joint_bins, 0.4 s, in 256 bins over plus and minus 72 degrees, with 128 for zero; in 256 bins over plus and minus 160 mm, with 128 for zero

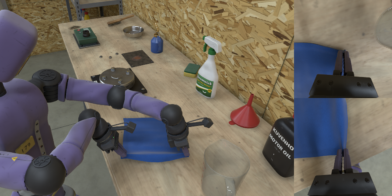R joints 97 -3 -98 103 -120 79 -92, 334 132 33, 46 20 -87, 39 -92 0, 4. L joints 79 27 -56 57 49 -88 44, 532 216 30, 30 13 -94, 39 -92 -1, 3. Torso joints 336. Camera 608 -323 659, -30 74 -60, 93 37 -1

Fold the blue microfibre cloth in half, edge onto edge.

128 131 128 131 128 128 128 18 129 126 128 126 127 128 129 0 128
